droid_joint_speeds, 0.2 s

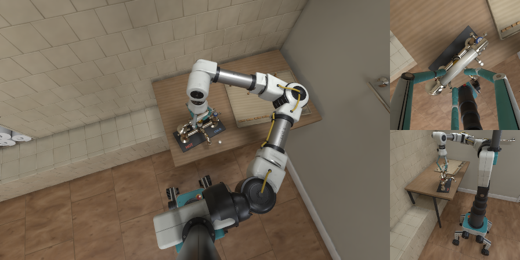R joints 94 49 -79 114 -85 100 38, 436 -146 986, 0 0 -100, -89 -45 0, 50, tips 0 -32 200, 27 16 199, -27 16 200. Torso joints 317. Base. Camera 84 -24 1816, 34 -10 -93, -30 -95 0

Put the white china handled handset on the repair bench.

[-0.05, 0.01, -0.02, 0.03, -0.05, -0.04, 0.01, 0.71, 0.000, 0.000, 0.000, 0.000, 0.000, 0.000, 0.000, 0.000, 0.000, 0.000, 0.000, 0.000, 0.00]
